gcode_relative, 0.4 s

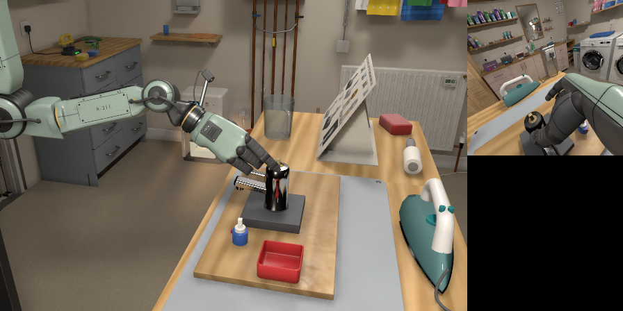R 642 -65 183, 70 30 -65, 39 -92 0, 54, tips 20 6 149, 20 106 150, 8 52 89, -13 49 80. Base. Camera 521 -964 607, 6 91 -42, 100 -6 0

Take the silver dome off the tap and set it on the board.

G91 G1 X0.6 Y1.3 Z-1.6
